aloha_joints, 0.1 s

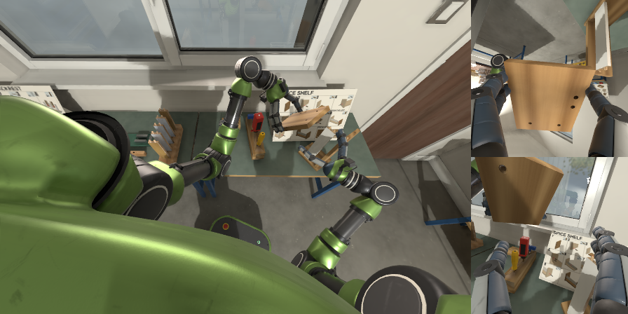R joints 20 -3 121 92 -102 13, 520 -137 341, 74 67 11, 63 -74 24, 126, tips 0 -75 145, 12 74 147, -12 74 147. L joints -4 31 108 53 -97 -152, 547 -4 374, -35 -71 -61, 91 -42 -3, 113, tips 0 64 146, 12 -66 147, -12 -66 147. Torso joints 584. Base. Camera 93 25 831, 43 19 -88, 40 -92 0
[-0.075, 0.536, 1.877, 0.920, -1.688, -2.659, 0.90, 0.000, 0.064, 0.146, 0.012, -0.066, 0.147, -0.012, -0.066, 0.147, 0.355, -0.053, 2.105, 1.600, -1.779, 0.221, 1.00, 0.000, -0.075, 0.145, 0.012, 0.074, 0.147, -0.012, 0.074, 0.147, 0.584, 0.000, 0.000, 0.000]

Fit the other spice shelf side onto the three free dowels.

[-0.038, 0.579, 1.816, 1.093, -1.676, -2.645, 0.78, 0.000, 0.017, 0.145, 0.012, -0.026, 0.149, -0.012, -0.025, 0.148, 0.247, -0.007, 1.934, 1.981, -1.810, 0.136, 1.00, 0.000, -0.075, 0.145, 0.012, 0.073, 0.147, -0.012, 0.074, 0.147, 0.584, 0.000, 0.000, 0.000]
